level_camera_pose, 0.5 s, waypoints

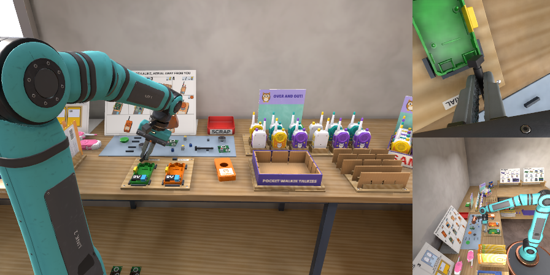R -233 487 867, -43 90 -8, -90 -42 11, 8. Base. Camera 523, -1 43 90, 100 2 0
R442622467457590492410458511008 B500500500

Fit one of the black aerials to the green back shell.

R441621467494600495400494507000
